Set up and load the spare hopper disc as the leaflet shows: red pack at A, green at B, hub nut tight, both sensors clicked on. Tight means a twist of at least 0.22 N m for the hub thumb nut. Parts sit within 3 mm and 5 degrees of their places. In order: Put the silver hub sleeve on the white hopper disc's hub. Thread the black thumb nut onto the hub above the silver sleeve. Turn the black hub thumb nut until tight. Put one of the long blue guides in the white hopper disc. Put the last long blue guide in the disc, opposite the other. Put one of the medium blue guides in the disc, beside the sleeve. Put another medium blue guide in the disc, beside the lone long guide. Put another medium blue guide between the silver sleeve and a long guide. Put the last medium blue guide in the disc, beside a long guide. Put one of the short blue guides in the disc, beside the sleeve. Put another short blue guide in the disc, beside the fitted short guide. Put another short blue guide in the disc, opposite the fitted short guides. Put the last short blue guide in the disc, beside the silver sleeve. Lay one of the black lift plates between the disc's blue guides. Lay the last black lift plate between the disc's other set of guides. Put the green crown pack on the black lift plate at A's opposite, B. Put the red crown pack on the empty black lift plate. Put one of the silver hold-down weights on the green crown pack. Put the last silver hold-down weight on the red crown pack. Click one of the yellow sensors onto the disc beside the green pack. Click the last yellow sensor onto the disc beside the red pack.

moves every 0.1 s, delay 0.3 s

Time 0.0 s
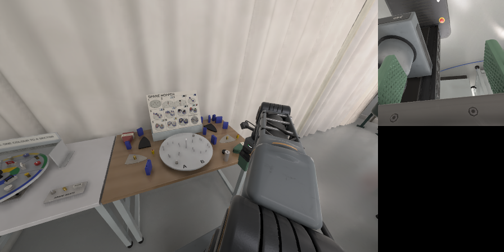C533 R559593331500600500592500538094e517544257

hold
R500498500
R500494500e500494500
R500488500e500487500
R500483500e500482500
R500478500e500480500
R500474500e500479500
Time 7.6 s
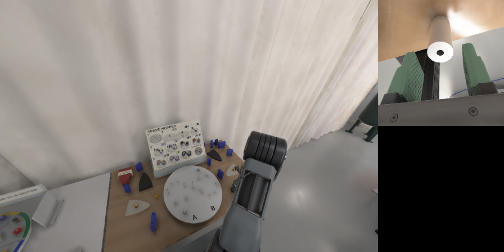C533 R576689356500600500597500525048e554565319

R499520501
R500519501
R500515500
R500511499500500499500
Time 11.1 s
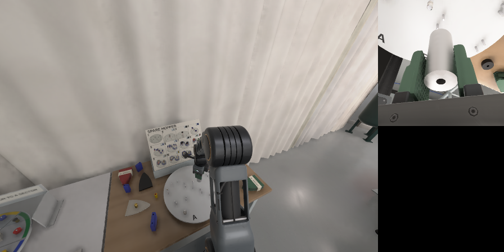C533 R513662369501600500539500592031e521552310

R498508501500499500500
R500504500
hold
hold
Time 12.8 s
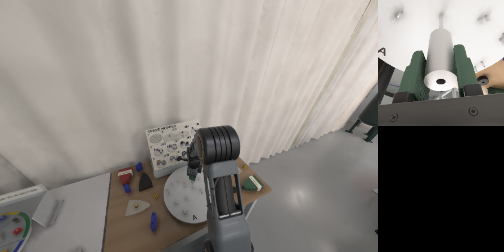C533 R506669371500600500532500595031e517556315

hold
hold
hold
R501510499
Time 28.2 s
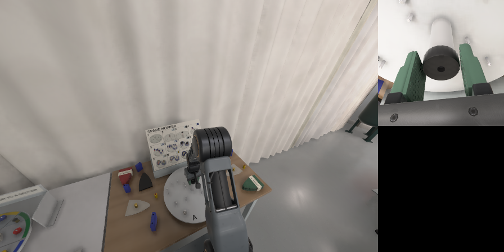C533 R505681371500600500408500461047e515562322

R501502501500450500500
R501501500500446500500
R501500500500445500500
R500500500500445500500
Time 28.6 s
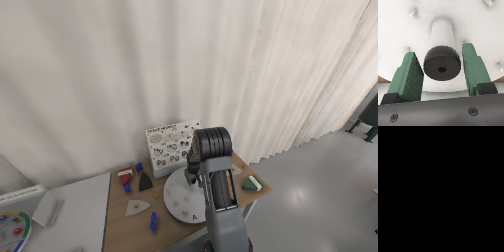C533 R506681371500600500422500438049e515562323

R500500500500446500500
R500500500500446500500
R500500500500445500500
R500500500500446500500
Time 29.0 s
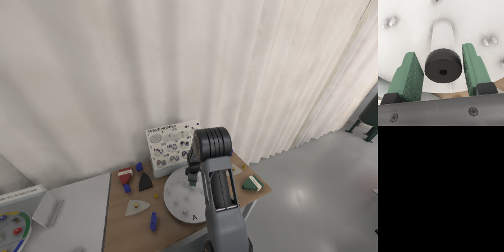C533 R506681371500600500494500400049e515562323

R500500500500447500500
R500500500500446500500
R500500500500446500500
R500500500500446500500
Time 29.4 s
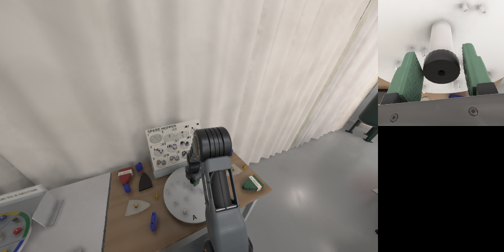C533 R506681371500600500570500429049e516562323

R500500500500446500500
R500500500500446500500
R500500500500446500500
R500500500500445500500
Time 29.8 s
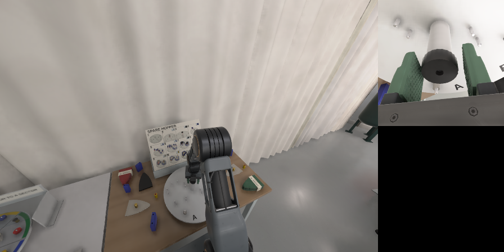C533 R506681372500600500600500504049e516562323

R500500500500446500500
R500500500500446500500
R500500500500446500500
R500500500500446500500
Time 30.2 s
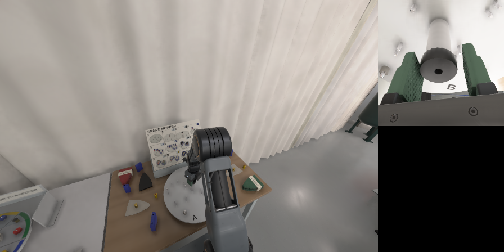C533 R506681372500600500564500577049e516562323

R500500500500446500500
R500500500500446500500
R500500500500446500500
R500499500500445500500
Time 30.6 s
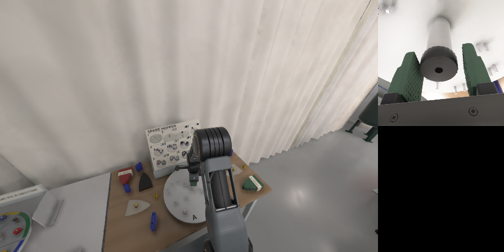C533 R506681372500600500486500599049e515562323

R500499500500446500500
R500500500500446500500
R500500499500461500500
R500500499500483501500
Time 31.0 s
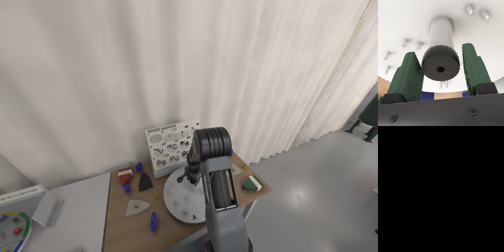C533 R506681372500600500417501556049e515562323

R500500499
R500500499500500500500
R500500500
R500500500500500500486
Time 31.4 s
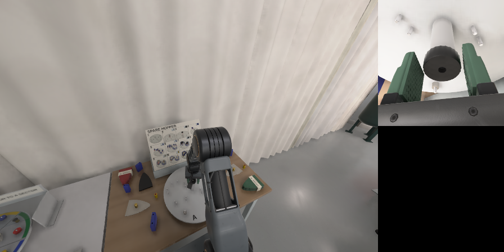C533 R506681371500600500400500503049e515562323

hold
hold
hold
hold
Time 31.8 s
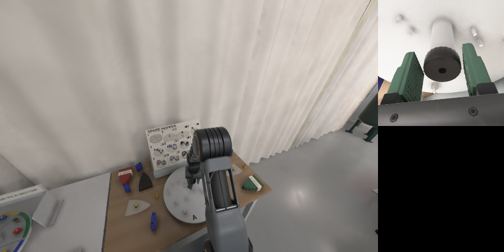C533 R506681371500600500400500502049e515562323

hold
hold
R502500500500515500500
R502500500500537500500
R502500501500551499500
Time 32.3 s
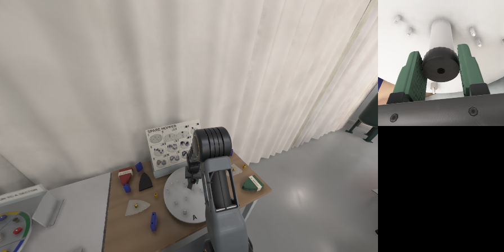C533 R506681371500600500400500502039e516562323

R502501501500555499500
R502501501500555500500
R502501500500555499500
R502501500500555499500
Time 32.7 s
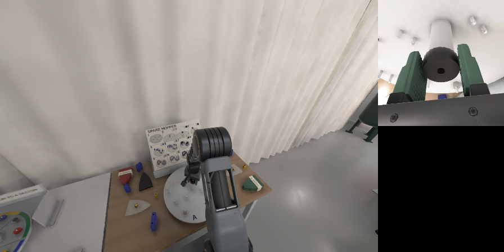C533 R506681371500600500412500548039e516562323

R501501500500555500500
R501501500500555500500
R502501500500555500500
R502501500500555500500
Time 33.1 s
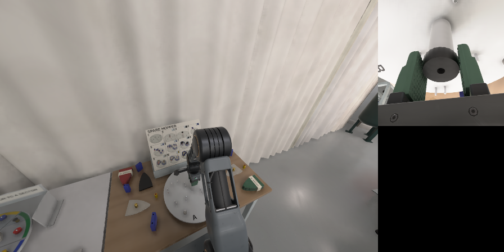C533 R506681371500600500476500597039e516562323

R502500500499555500500
R502500501499555500500
R502500501500555500500
R502500501500555500500
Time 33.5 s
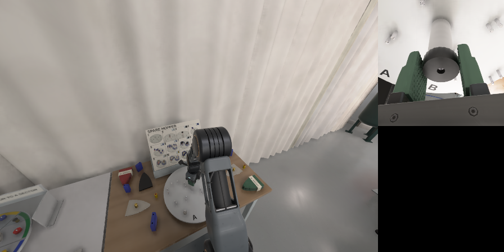C533 R506681371500600500556500583039e516562323

R502500501500555500500
R502500500500555500500
R502501500500555500500
R502501500500555500500
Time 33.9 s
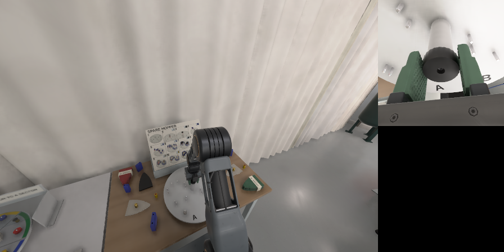C533 R506681371500600500599500514039e516562323

R502500500500555500500
R502500501500555500500
R502500501500555500500
R502500501500555500500
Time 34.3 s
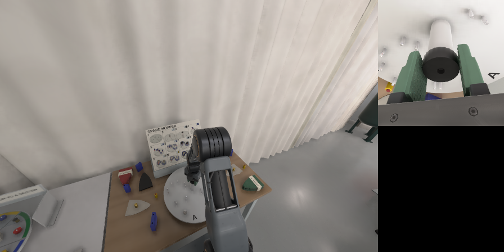C533 R506681371500600500576500436039e516562323

R502500500500556500500
R502500500500555500500
R502500500500554500500
R502500500500555500500
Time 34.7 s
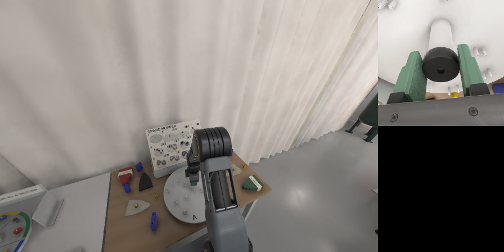C533 R506681371500600500503500400039e516562323

R502501500500555500500
R502501500500541500500
R502501500499518500500
hold
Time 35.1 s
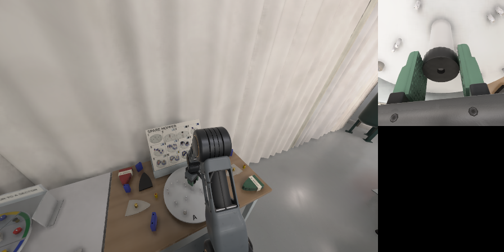C533 R506681371500600500428500431039e516562323

R502501500500501500500
hold
R501500500
hold
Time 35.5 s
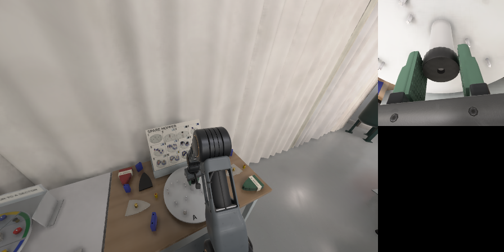C533 R506681371500600500408500461039e516562323

hold
hold
hold
R500500500
hold
hold
hold
R500500500500500500514
R500500500500500500510
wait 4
R501500500500494500500
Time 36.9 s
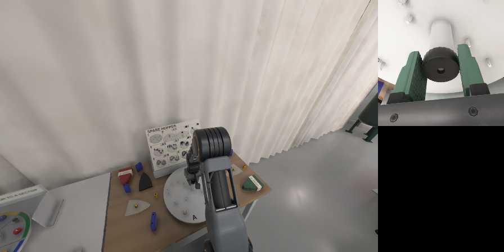C533 R505681371500600500408500461039e515562323

R501500500500474500500
R501500500500456500500
R501500500500450500500
R500501500500450500500
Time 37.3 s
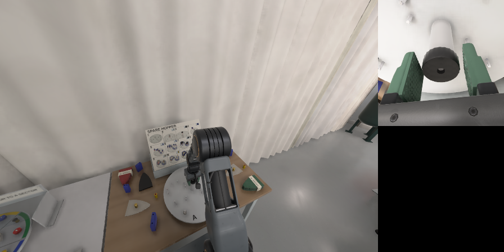C533 R505681371500600500409500458049e515562323

R500501500500450500500
R500500500500450500500
R500500500500449500500
R500500500500450500500
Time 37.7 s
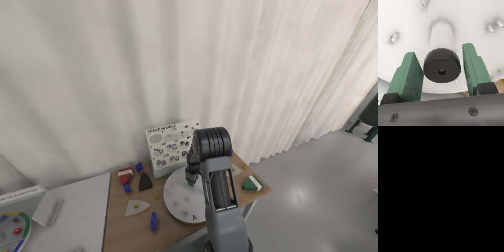C533 R506682371500600500460500408049e515562323

R500500500500449500500
R500500500499449500500
R500500500499450500500
R500500500500449500500
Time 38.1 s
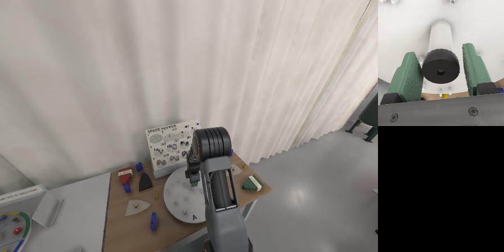C533 R506682371500600500535500406049e515562323

R500499500500449500500
R500499500500449500500
R500500500500450500500
R501500500500450500500
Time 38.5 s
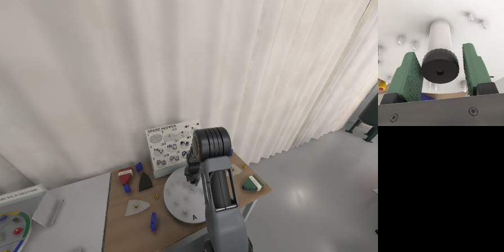C533 R506682371500600500591500459049e515562323

R500500500500449500500
R500500500500450500500
R500500500500450500500
R500500500500449500500
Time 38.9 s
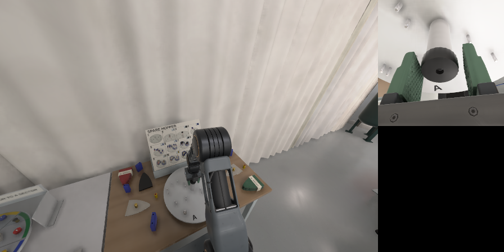C533 R506682371500600500594500535049e515562323

R500500500499449500500
R500500500499450500500
R500500500500450500500
R500500500500449500500
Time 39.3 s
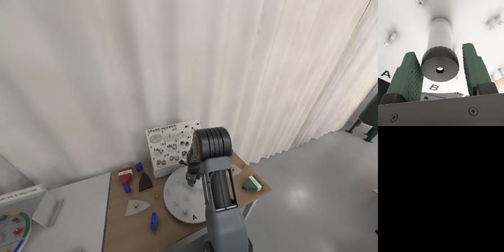C533 R506682371500600500541500591049e515562323

R500500500500449500500
R500500500500449501500
R500499500500449501500
R500499500500450500500
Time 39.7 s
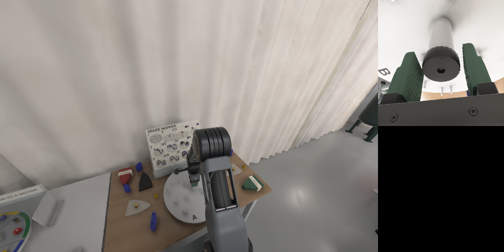C533 R506682371501600500465501594049e515562323

R500500500500449500500
R500500500500456500500
R500500500500476500500
R500500500500493500500
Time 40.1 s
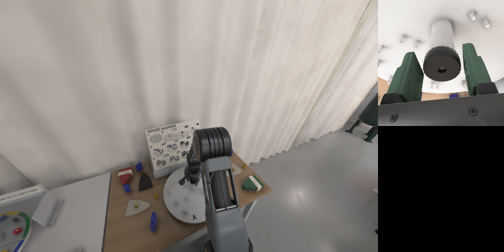C533 R506681371500600500409500542049e515562323

hold
R500500500500500500486
hold
hold
